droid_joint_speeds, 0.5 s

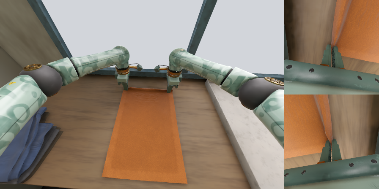R joints 89 19 -83 64 110 -104 -11, 620 -131 799, 0 0 -100, 100 -1 0, 5. L joints 92 17 -90 61 113 -99 -15, 626 122 799, 0 0 -100, -100 1 0, 6. Torso joints 228. Base. Head 3 50. Camera 193 4 1257, 64 3 -77, 5 -100 0

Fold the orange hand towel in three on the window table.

[0.10, 0.08, 0.00, 0.19, 0.13, -0.12, 0.16, 1.00, 0.10, 0.08, 0.00, 0.19, 0.11, -0.12, 0.16, 1.00, 0.001, 0.000, 0.000, 0.000, 0.00, 0.00]
